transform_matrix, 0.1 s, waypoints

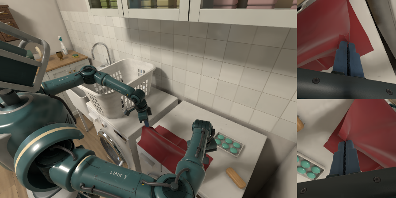R 491 -449 980, 12 -5 -99, -75 65 -13, 1. L 482 -109 979, 11 -10 -99, 68 73 0, 2. Camera 70 -585 1614, 55 59 -58, 69 -72 -7
right matrix: -0.647 -0.753 0.121 0.491 -0.762 0.646 -0.054 -0.449 -0.038 -0.127 -0.991 0.980; gripper: 0.001
left matrix: -0.721 0.685 0.108 0.482 0.677 0.729 -0.098 -0.109 -0.146 0.002 -0.989 0.979; gripper: 0.002

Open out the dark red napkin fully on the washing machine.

right matrix: -0.679 -0.723 0.126 0.518 -0.733 0.679 -0.049 -0.450 -0.050 -0.126 -0.991 0.945; gripper: 0.000
left matrix: -0.748 0.652 0.122 0.516 0.644 0.758 -0.100 -0.102 -0.158 0.004 -0.987 0.952; gripper: 0.006
